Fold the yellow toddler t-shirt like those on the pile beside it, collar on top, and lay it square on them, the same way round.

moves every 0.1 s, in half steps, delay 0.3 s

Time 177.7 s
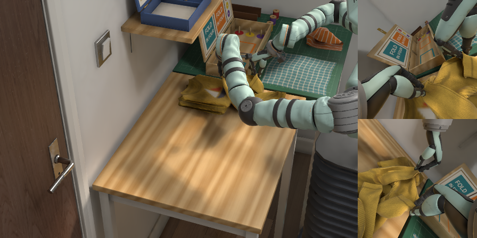C538 R569798704501600500406501535000t512533606i515544606m504544606e648753744 L538793700500600500513500401000t513467606i518456606m502461606e554768607

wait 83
R498494500500496502500 L498494492500498500500
R492490502500494502500 L495492489500496500500
R490488500502494500500 L493492487500496502500
R488486501502494502500 L491492488500494502500
R484484503500492502500 L491490486502494502500
R484484503500490502500 L490488484502494502500
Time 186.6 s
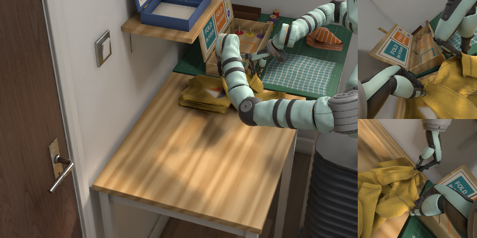C538 R568797704500600500405500533000t512533606i515544606m504544606e648752744 L537792699500600500515500401000t513467606i518456606m502461606e554768606

R482484504501490504500 L490488484500494502500
R480484504501490504500 L488488484500492502500
R480484504502490502500 L488488484500492502500
R479484505502490502500 L488488482500492502500
R478484503501488504500 L486490483502492502500
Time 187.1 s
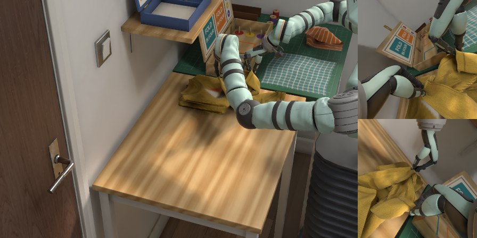C538 R563794706498600501403498524000t512533606i515544606m504544606e647752744 L533790695498600501522501402000t513467606i518456606m502461606e552769603

R476484503501486504500 L486490485503492503500
R475486506501486504500 L486492485501492504500
R475488506501486504500 L486492485501490504500
R475488506503486503500 L486492485503490503500
R473488506503486503500 L484492485503490503500
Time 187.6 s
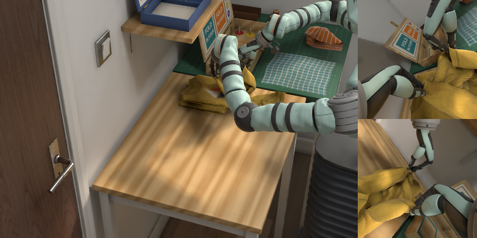C538 R557791708496600502401496513000t512533606i515544606m504544606e645751744 L530788692496600502528503404000t513467606i518456606m502461606e550769600

R470488504503486505500 L485492487503490503500
R470488504503486505500 L485494487501492504500
R471490506503486505500 L487494487501492504500
R471492506503484505500 L487494488503490503500
R471492506503484505500 L488494490503490505500
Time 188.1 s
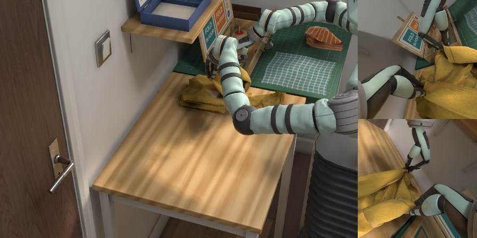C538 R548788710492600503400492498000t512533606i515544606m505544606e641752742 L525787688492600503538506408000t513467606i518456606m502461606e549769597

R470492504505486505500 L488496490503490505500
R470494504505486505500 L488496492503492503500m502507496
R472496504503486503500 L488496492503492503500
R474496504503488503500 L490496494503492505500
R474496504505488505500 L493498495503492505500
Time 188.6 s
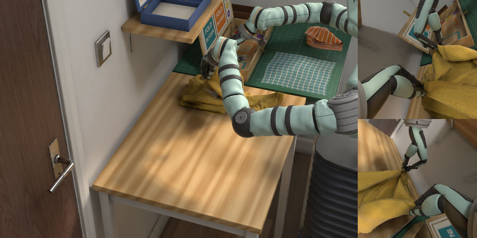C538 R539787713487599505402488483000t512533606i515544606m505544606e636753740 L521787686488599505545510411000t513467606i518456606m502461606e549770595

R474498504505488505500 L493498495503492505500
R475498506503488505500 L493496495503494505500
R477498505503488505500 L493498495503494503500
R478496503505490505500 L493498497503494503500
R480496502505492503500 L495498497503494503500
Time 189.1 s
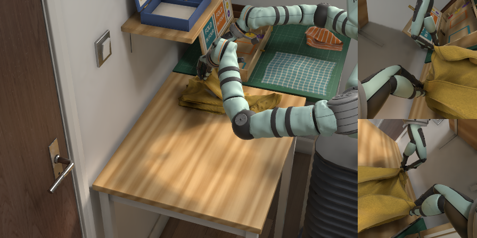C538 R532787714483598506405486473000t512533606i515544606m505544606e631755737 L518787685483598506551514415000t513467606i518456606m502461606e549771593

R482498502503492503500 L495498497503494503500
R484498501503492503500 L495498497503496503500
R486498501503492503500 L498498498503496503500
R488498501503494503500 L500498498501496504500
R490498500503496503500 L500498498501498504500
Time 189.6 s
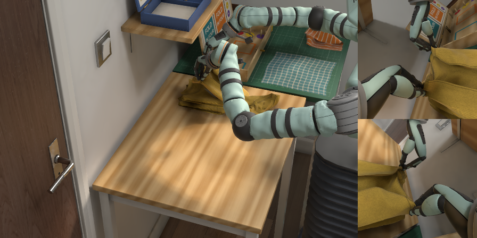C538 R525787716480598507408484463000t512533606i515544606m505544606e627756733 L516787685480598508555518418000t513467606i518456606m502461606e549772593

hold
hold
hold
hold
hold
